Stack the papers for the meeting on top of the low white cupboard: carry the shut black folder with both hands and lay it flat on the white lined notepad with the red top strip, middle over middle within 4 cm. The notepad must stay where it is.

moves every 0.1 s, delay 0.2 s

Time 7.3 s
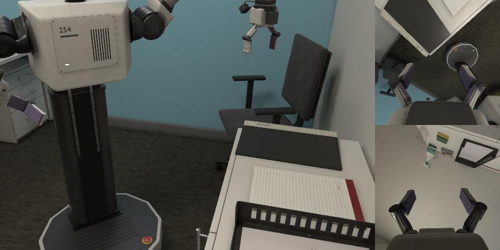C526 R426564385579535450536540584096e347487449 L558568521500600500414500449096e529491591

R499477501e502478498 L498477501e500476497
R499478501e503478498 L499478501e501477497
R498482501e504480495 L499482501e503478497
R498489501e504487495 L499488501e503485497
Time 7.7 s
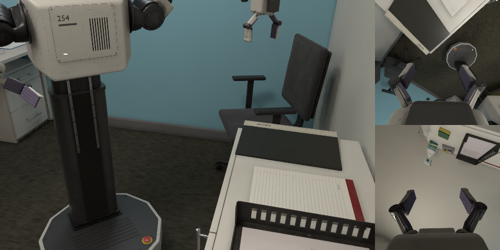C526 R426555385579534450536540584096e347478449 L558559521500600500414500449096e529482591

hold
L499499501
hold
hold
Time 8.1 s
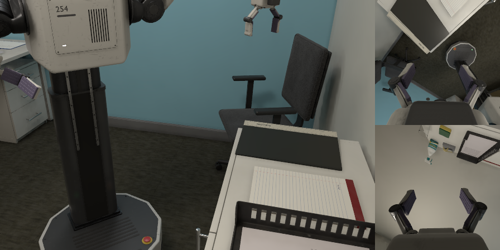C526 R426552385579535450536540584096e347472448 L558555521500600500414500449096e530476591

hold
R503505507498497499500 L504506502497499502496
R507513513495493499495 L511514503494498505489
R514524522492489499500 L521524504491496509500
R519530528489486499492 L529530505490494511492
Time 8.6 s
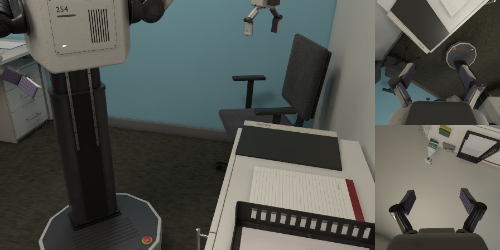C526 R426552386580534450535541584096e347472448 L559556521499600499414499449093e530477591

R521534532488484499500 L533534505490492513500
R520536534488483499496 L533535505490490513494
R519536534488482499500 L530531505490488513500
R519537534488482498496 L526526506489487512495
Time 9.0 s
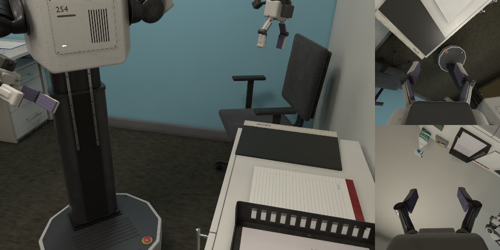C526 R433563395587527460522551583087e356479441 L568567523486598487419481445077e541493598

R519536533488482498500 L523521506488487511500
R519536533489482498497 L521520506489488510492
R519535534489482499500 L525523507493487510500
R519536533489482498496 L529528507497485509493
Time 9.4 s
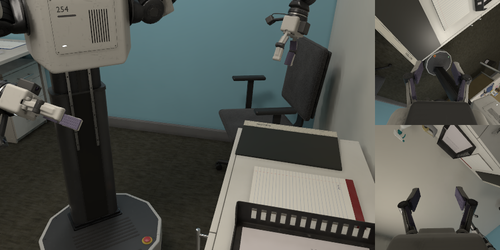C526 R441577407595521477505564577079e370490434 L580578524473591470434459437066e547507601

R518536532489482498500 L531530507498484509500
R518536531489482497497 L530530506496483508494
R517534532489482497500 L529528506494483508500
R517533533490482497497 L527527506492482506494
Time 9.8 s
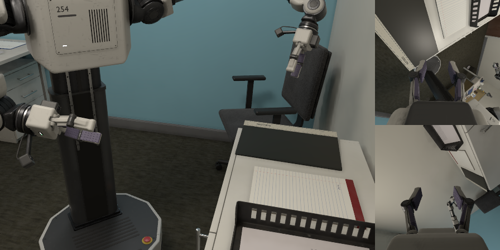C526 R449590420598517496489574566072e384503430 L590588527467585458452447430051e551514597

R517532532490482497500 L526526505491482505500
R517533530490482496496 L525526504491482504494
R516533530489483496500 L525527504491481503500
R516533530489483496497 L524529504491481502500
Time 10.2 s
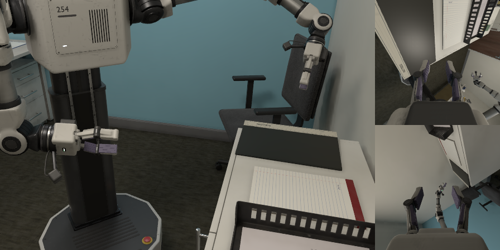C526 R456603431597515517479583551066e397517430 L602599529470577443475436427039e554521591

R516532530489483496500 L524530504491480501500
R516531530489483496500 L524530505492481500500
R516531529489483496500 L523531504492480499500
R516532529489484496500 L522532504492480498500
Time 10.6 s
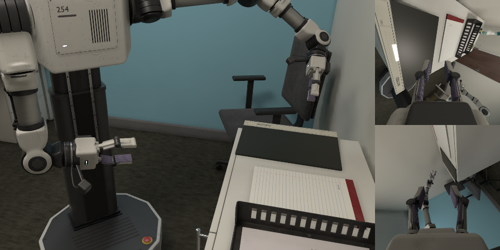C526 R463616443592513537474591533058e407531433 L612610530482568429495427432033e556530585

R515532528488484496500 L522532503493480497500
R515531528488484496500 L522533504494480496500
R515531528487484496500 L521534504494480495500
R515530528487485496500 L520534505495480494500
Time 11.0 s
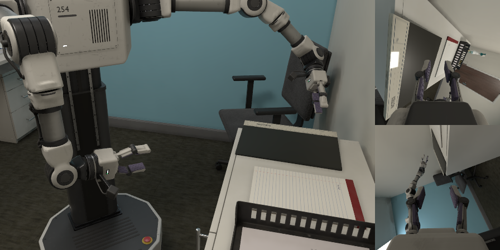C526 R470629454583515554474595514058e415543438 L621623532502561421510421440033e558541580

R512525523489489497500 L516529504496484494500
R508517516493493498500 L510520502497488496500
R503508508496496500500 L503510500
L499502500500497499500
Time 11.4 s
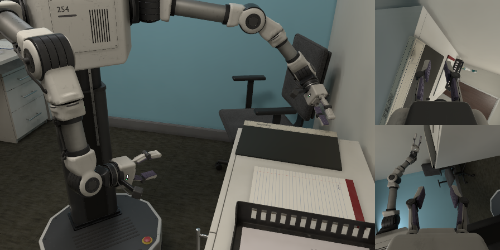C526 R476640464572520567478597494058e420553443 L630636534525555420518416448033e557553574

R498499500499500500500
hold
hold
hold
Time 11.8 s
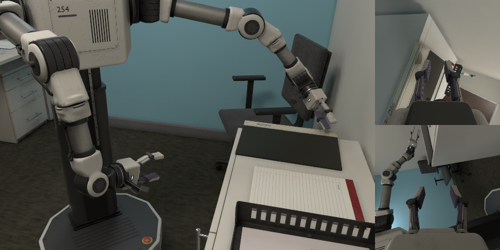C526 R477642466569523569479597489058e421555445 L631639534530553421519415450033e557556573

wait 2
R498498500 L497496500
R497498501 L496496500
hold
R498499501
